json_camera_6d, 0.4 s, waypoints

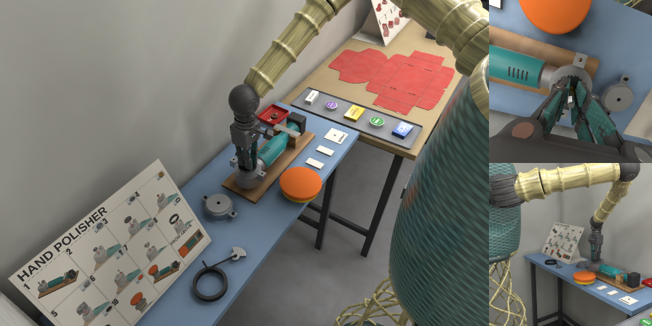R 9 -9 1159, 4 71 70, -59 58 -55, 14. Base. Camera 929, -4 -71 -71
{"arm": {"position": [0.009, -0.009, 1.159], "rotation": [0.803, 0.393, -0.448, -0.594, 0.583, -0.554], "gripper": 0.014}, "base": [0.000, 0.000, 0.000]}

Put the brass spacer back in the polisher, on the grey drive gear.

{"arm": {"position": [0.010, -0.005, 1.162], "rotation": [0.804, 0.394, -0.446, -0.594, 0.585, -0.552], "gripper": 0.000}, "base": [0.000, 0.000, 0.000]}
